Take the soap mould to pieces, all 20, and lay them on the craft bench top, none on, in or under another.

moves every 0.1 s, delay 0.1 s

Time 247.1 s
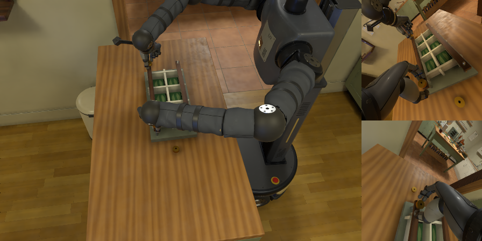C553 R469707487500600500511500599033t516522625i524571626m506571625r490540566l478539559e515648523 L482708404501600500523500403033t515477624i524429625m506429625r490460566l479461560e558645359

R501499501500527500500e508498473 L501498500500529500500e476491523
R501498500500525500500e508500473 L502499500499526500500e478493523
R500498500500516501500 L501501500499516500500
R499499500 L499500500500506500500
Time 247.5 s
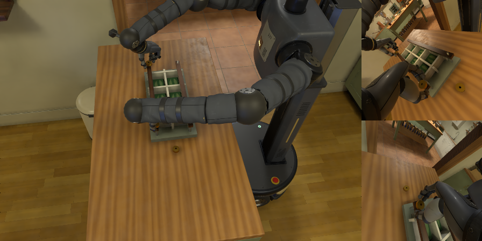C553 R469707487500600500556500583033t516522625i524571626m506571625r490540566l479539560e519648511 L482707404500600500474500403033t515477624i524429625m506429625r490460566l479461560e547641369

hold
hold
hold
hold
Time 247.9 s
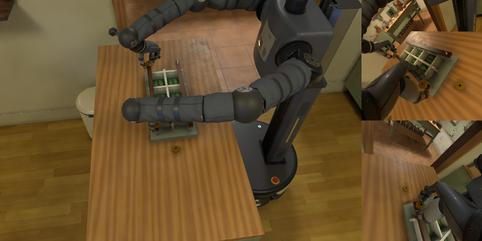C553 R469707487500600500557500582033t516522625i524571626m506571625r490540566l479539560e519648510 L482707404500600501471501404033t515477624i524429625m506429625r490460566l479461560e546641370

R500500500500499500500t499506500i500494500m500495500 L500500500499499500500t500495500i500504500m500505500
R500500500500497500500 L500500500499497500500
R500500500500495500500t500505500i500493500m500495500 L500500499500495500500i500505500m500505500
R500500500500492500500t500505500i500494500m500495500 L500500499500492500500t500496500i500505500m500505500
R500500500500486500500t500500499i500494500m500495500e498493509 L500499500500486500500t500496500i500505500m501500500
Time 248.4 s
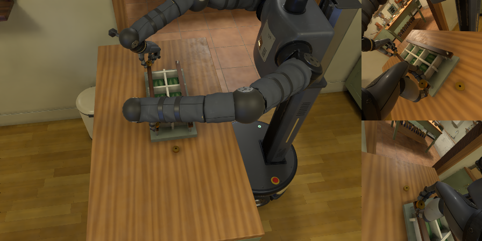C553 R469707487500600500554500584023t515527625i524565626m506566625r490540566l479539560e519647510 L481707404500600500475500403024t515473624i524433625m506434625r490460566l479461560e546641369

R501500501500479499500i500493500m500500499e496492517 L500499501500478500500t500496500i500505500e516492489
R501500501500466499500t500505499i499497499m500498499l500500499e494490528 L500500500500465500500t500499500i499501500m500503499
R500500499500454500500t500512498i499497498m500497499r500500497l500500498e493492538 L500500500500452500500t501494498i499502499m499506498r500500498l500500498
R500499498500449501500t500516496i499496497m500495498l501500497 L500500500500447501500t501491497i499504498r500500497
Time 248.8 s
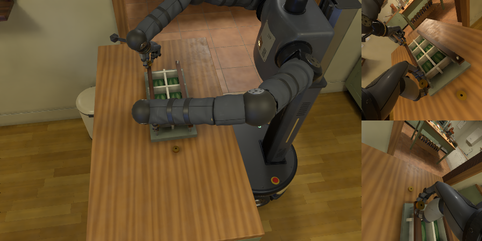C553 R469707488501600500521499598020t516526624i524560626m506564625r490540566l479539560e518644518 L481707404501600500511500401021t515471625i524436626m507434625r490460566l479461560e554637364

R501499500500448500500i499495498m500494498r500500497 L500500501500446501500t501490497i499506498l501500497e525461504
R502500501500450500500i499494498r500500497l501501497e501486541 L500500502500448500500t500490497i499507498m500505498r500500497
R501500502499453500500t498512497m500493497 L500499501500451500500t500489497r500500497l501499497
R501500503500465500500r500500497l500500498 L500499499499463501500e495454546
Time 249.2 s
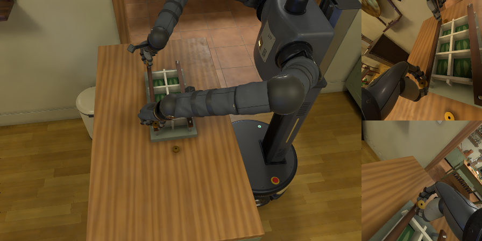C553 R469707486500600501446499584017t517530624i524561625m506564625r490540562l479539556e517638535 L482707405501600500580499440018t515470624i524436625m506436625r490460563l479461557e564621366

R501500502500480500500r500500497l500500498 L500499499499479501500r500500497l500500498e497481522
R501500501501488499500 L500500499500487500500l500500498e499495506
R501500501501490500500t496513496r500501497l500501498 L500500499500488499500t501493498i499504499m500503499r500499497l500500498e499499501
R501500503500490500500 L499500501500488500500l500499498e499501500
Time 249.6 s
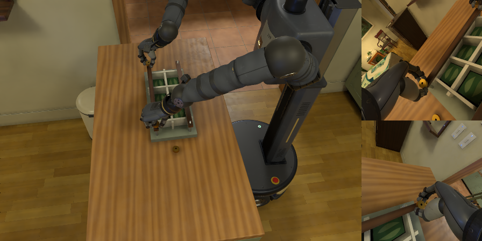C553 R469707486500600500418500558017t517530624i524561625m506563625r490540559l479540553e518635544 L482707404500600500597500475018t515470624i524436625m506436625r490460559l479461554e563609378

R501500503500490500500 L500500500500488500500t500491497i498505498e499500501
R501500502500490500500r500501499l500501499 L500499499500488500500t500493498i499504499r500499499l500499499e499499502
R501500503500489499500 L500499500499489500500l500499499e499500501
R501500503500489499500 L500499500499489500500t500491498i499505499r499499499e499502499
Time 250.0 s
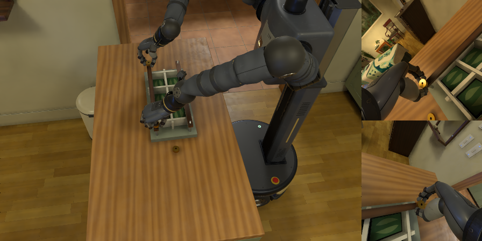C553 R469707486499600500410499543017t517530624i524561625m506564625r490541557l478541552e518635549 L482707404501600501600499493019t515470624i524436625m506437625r490459557l479459552e563608378

R500500502500484500500r500501499l500501499 L500500500500482500500t499492498m501502500r499499499l500499499e497506496
R500500502500470500500 L500500500500467500500e491513492
R500500503500458499500 L500499500500455500500t499490498r500499499e483520493
R500500503500454499500 L499499500499451500500t500489497i499506498m500504498e476523499
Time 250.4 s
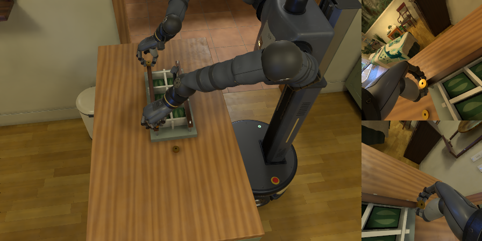C553 R469707486500600500401500514017t516530624i524561625m506564625r490542556l478542551e520635557 L482707405501600500597499525019t515470624i524436625m507436625r490458556l478458551e561612377

R499500503500454500500 L499500500499451500500t501488497e471526504
R499500503500458500500t497511496i499495498r499501500 L500500500500456500500e472526505
R499500503500463500500 L501500499500461500500i499504499m500503499e475525506
R498499502499467500500 L501500499500465499500e478521509
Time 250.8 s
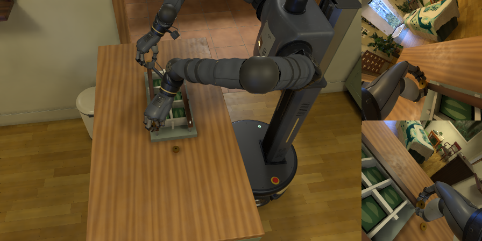C553 R470707486500600501415500448017t516530624i524561625m506564625r490543556l478542551e523640571 L481707405500600501556500583019t514471624i524437625m507437625r490457556l478458551e550622377

R498497502499479500500 L501498499500478499500
R498494502 L501495499500492499500
R498494502 L501495499
hold
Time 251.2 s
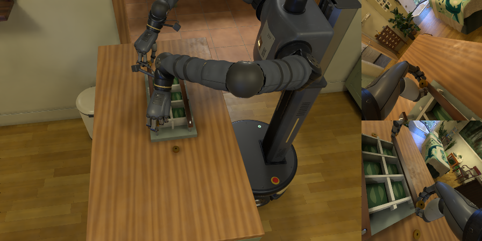C553 R470707487500600500436500423018t516530624i524561625m507564625r490543556l478542551e524644574 L481706405500600500525500597019t515471624i523437625m507437625r490457556l478458551e545627379

Lt501493498i499504499m499502499
hold
Lm500503499
R498496502500500500500
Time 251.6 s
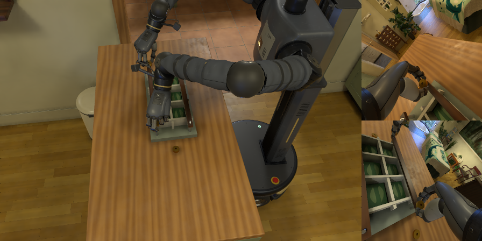C553 R470706487500600500436500423018t516530624i524561625m507564625r490543556l478542551e524644574 L482705404500600501525499597019t514470624i523436625m506436625r490457556l478458551e545627380

R498498502t498507498i499497499m500496498
R498501502t500501500i500499500m500499500
R498502502500502500500t500499500i500501500m500501500
R498502502500504499500t500498500i500503500m500503500
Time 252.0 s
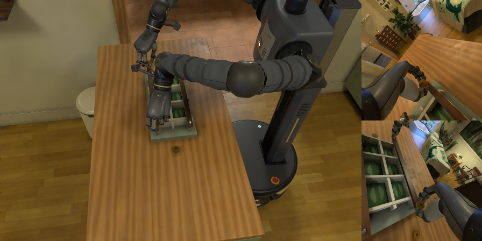C553 R470706487499600500437500422019t516529624i524561625m507564625r490543556l478542551e524644575 L482705404500600501525499597019t514470624i523436625m507436625r490457556l478458551e545627380

R498501502500511499500t499496500i500504500m500504500
R498501502500522499500t499495500i500507500m500505500r500499502l500499501
R500501501500531500500i499507500r500498503l500499503e498488488
R501501499500539500500i499505500r500498507l501498506
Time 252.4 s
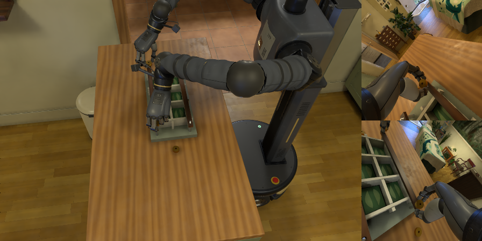C553 R469707487500600500424500435028t516525624i525566625m507569625r490543556l478542551e524641573 L481705404500600501525499597019t514470624i523436625m507436625r490457556l478458551e545627380

R500500499500544500500r500500504l501499503
R499500499501548500500r500500503l500500502
R500500500501552500500r500500502l500500502
R500500500501554500500
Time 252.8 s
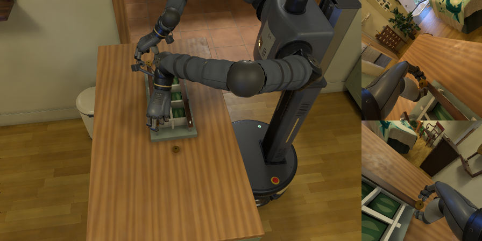C553 R469707487500600500400500495033t515523624i524571625m507571625r490542562l478540555e521637562 L482705404500600500525499597019t514470624i523436625m507436625r490457556l478458551e545627380

R500501500500554500500r500500502
R500501499500554500500r500500502l501500502
R501501499501550499500
R502501499501531499500r500499501
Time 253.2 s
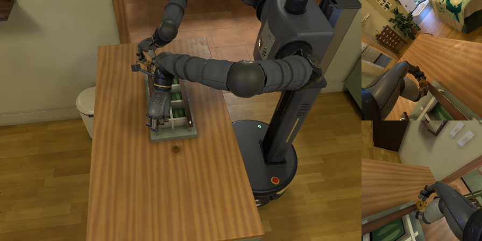C553 R468707487499600499428500570033t515523624i524571625m507571625r490541564l478540558e517637542 L482705404500600501525499597019t514470624i523436625m507436625r490457556l478458551e545627380

Rr500499501l500499501
hold
R501500501500500499500
hold
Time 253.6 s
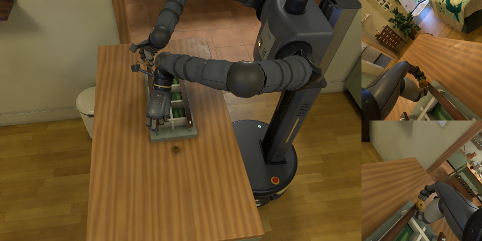C553 R469707487499600500450500586033t515523624i524571625m507571625r490540566l478539560e516639535 L482705404500600501525499597019t514470624i523436625m507436625r490457556l478458551e545627380

hold
hold
hold
R500500501500499500500t500504500i500496500m500495500
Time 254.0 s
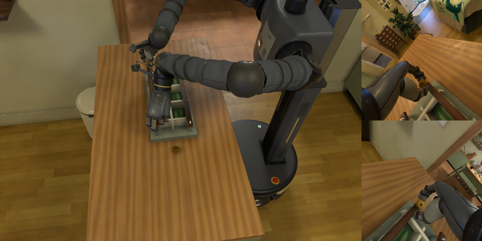C553 R469707487500600500450500586033t515523624i524571625m507571625r490540566l478539560e516640535 L482705404500600501525499597019t514470624i523436625m507436625r490457556l478458551e545627380

R500500501500497500500
R500500500500495500500t500504500i500496500m500495500
R501500500500492500500t500504500i500495500m500494500
R501500501500486500500m500495500
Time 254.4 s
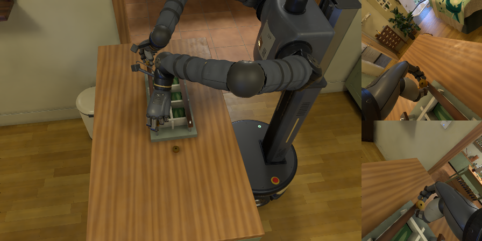C553 R469707487500600500445500583025t515526624i524567625m507565625r490540566l478539560e516639536 L482705404500600501525499597019t514470624i523436625m507436625r490457556l478458551e545627380

R500500501500479500500t499499500i500495500m500494500
R500500501500465500500i500495500m500500499
R500500500500452500500t499499500i500495500
R501500500499447500500t500502500i500499500m500498499e509496547
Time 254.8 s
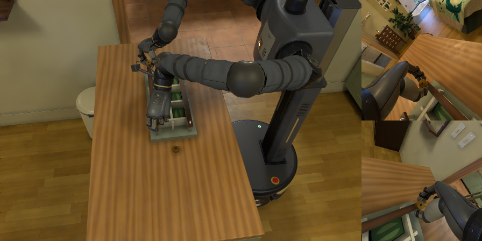C553 R469707487500600501415500552022t515525624i524562626m507562626r490540566l478539560e517637545 L482705404500600501525499597019t514470624i523436625m507436625r490457556l478458551e545627380

R501500500499446500500t500507499i499498499m499494499r500500499l501500499
R501499500500447500500t501512497i499495498m499492498r500500497l501500497
R501499500500449500500t500514496i499492497e511508537
R501499500499455499500t500512497m500493497r500500497l501500497
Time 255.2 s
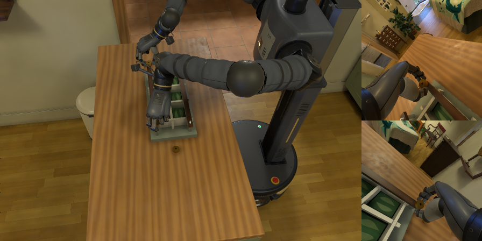C553 R469707487500600501404500473019t516528624i524563626m506561625r490540564l479539558e521638565 L482705404500600501525499597019t514470624i523436625m507436625r490457556l478458551e545627380

R500499500499461500500r500500497l501501497e505511519
R500499500499465500500
R500497500499477499500r500500497l500500498
R501495501r500501497l500500498
